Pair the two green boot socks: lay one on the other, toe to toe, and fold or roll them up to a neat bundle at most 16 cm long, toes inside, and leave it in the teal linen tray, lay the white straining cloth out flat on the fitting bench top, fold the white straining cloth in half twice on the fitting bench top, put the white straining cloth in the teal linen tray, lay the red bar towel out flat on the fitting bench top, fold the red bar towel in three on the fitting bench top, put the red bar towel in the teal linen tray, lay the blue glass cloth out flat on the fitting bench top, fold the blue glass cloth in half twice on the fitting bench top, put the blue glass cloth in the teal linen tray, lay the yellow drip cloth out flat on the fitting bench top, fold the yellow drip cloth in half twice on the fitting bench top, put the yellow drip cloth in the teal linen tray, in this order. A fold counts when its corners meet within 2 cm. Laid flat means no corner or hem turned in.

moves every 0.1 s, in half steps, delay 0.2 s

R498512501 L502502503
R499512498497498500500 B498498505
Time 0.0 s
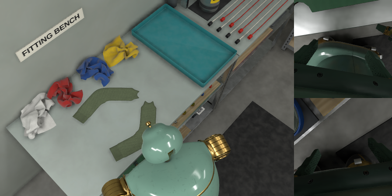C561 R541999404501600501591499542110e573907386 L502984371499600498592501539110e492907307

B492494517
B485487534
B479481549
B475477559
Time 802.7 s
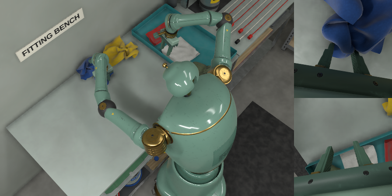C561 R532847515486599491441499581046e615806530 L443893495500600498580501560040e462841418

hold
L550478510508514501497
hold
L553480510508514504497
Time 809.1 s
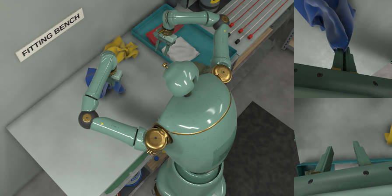C561 R525844511479594471419500558046e612811532 L461849462498600499592502461003e446814391

R495496494498494504500 L526464475500540500500
R498496491498494504500 L529466476500540500500
R498496491498494501500 L528472474500540500500e504498515
R497496492498494501500 L528474477500538500500
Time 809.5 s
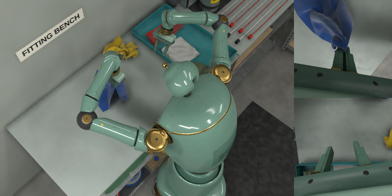C561 R524844510479593469416499555046e611811532 L466842457498600500577502436003e447807386

R497498492497494502500 L530474477500538500500e506496518
R498498491497494502500 L534474482500538497500
R500498490498496501500 L532474483502538499500e504504522
R498500491498496501500 L528480484500536500500
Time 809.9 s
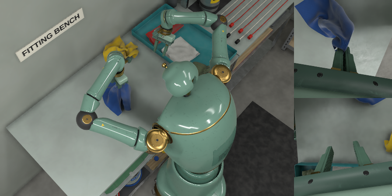C561 R523844509479592466414499551046e610812533 L471837452497600501555502416003e448801384

R498498494497496502500 L525480486500532500500e502506523
R500496493498496501500 L522486489500526497500
R501494494 L516490491502518499500e498514521
L511494492500510500500
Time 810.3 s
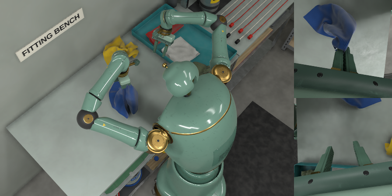C561 R523844508480591464413500548046e609812533 L477833450498600501532502405003e449796383

R502498496498498501500
hold
hold
L503498498502500499500
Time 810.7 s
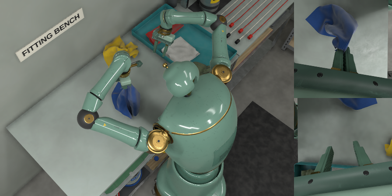C561 R523843508480591464412500547046e609812533 L478832449498600501526501403003e450794382

hold
hold
hold
L503492498
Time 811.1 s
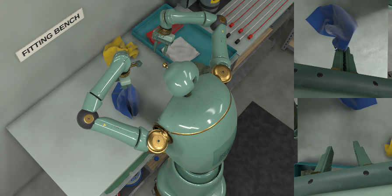C561 R523843508480591464412500547046e609812533 L478832449498600501526501403003e450795382

L503488498e501508522
R502500496e460502500 L503484498e503502520
L505482496
Re462500499 L505478496e502502523
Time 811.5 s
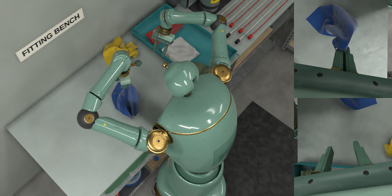C561 R523843508480591464412500547046e609812533 L478831449498600501526501403003e451793381

Re460498497 L504476499e504496522
Re460494497 L504472499e505492524
Re460496497 L505470496e505494524
R500502497e459496496 L503468498e505492524
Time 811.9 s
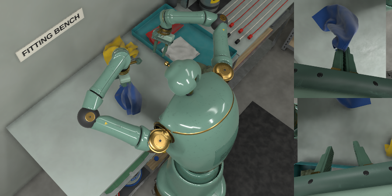C561 R523843508480591464412500547046e610809532 L478826449498600501526501403003e453787379

Re460492493 L504462499503500500500e506486525
Re460490493 L505460496e508486527
Re460490493 L505460496e508484527
R501500494e458490491 L502460499e509482528
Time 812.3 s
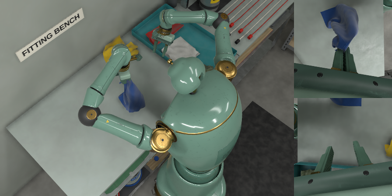C561 R523843508480591463412500547046e611806530 L478819448498600501526502403003e455779378

R502498493e457488490 L503456498e510480530
R504498492e457486490 L505452496e510480530
R503500490501498502500e454486489 L506452498e511478532
R503502490e454488489 L504454499e512478533
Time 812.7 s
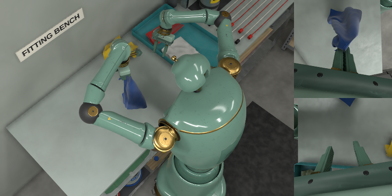C561 R523843508480591463412500547046e612801528 L478810448498600501526502403003e458770376

R504500489e452490489 L504452499e511478534
R506500488502498499500e452490489 L503452498e512480536
R505498484500496500500e450490487 L503450498e512480536
Re450492487 L505452496e512480539
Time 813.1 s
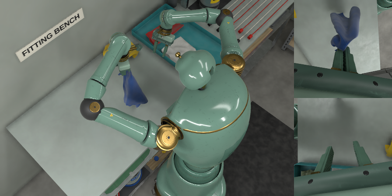C561 R523843508480591463412500547046e613796526 L478800448498600501526502404003e461760374

R505498484501496502500e449490486 L506456498e510482540
R506500481e449490486 L508458497500502500500e508484541
R504498479501494502500e446488485 L506458498e510482540
R506498478e446490485 L505460496e508484541
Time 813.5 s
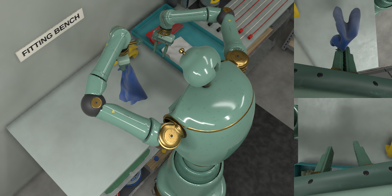C561 R523843508480591463412500547046e613791524 L479790448498600501526502403003e464750373

R508496477e445492484 L506462495e508486541
R505496474e444492482 L509464496501504502500e507486542
R505496474500492500500e441490482 L511468494e508488544
R507496472e441492482 L510470493500504500500e506490545
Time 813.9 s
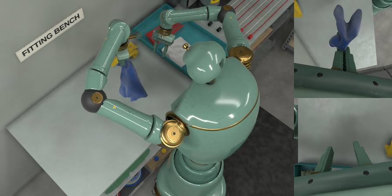C561 R523843508480591464412500547046e613786522 L478782449498600501526502404003e466741372

R506496471e444496482 L510474493e506496545
R506494468500492503500e445500484 L511476494e508500547
R506494468e444502485 L512480493e506502548
R505494466e442504486 L514484492498506501500e506506548
